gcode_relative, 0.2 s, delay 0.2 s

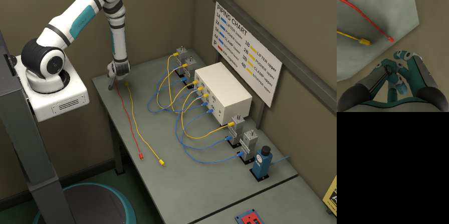R 429 315 94, 13 70 -70, 13 69 71, 24, tips 0 32 89, 16 -5 146, -3 -11 124, 8 -14 107, -15 -5 146. Base. Camera -77 -1137 1398, 34 60 -73, 87 -49 0

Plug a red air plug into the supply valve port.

G91 G1 X-0.7 Y4.8 Z-15.5 A0.1 B0.0 C0.1 S30.2
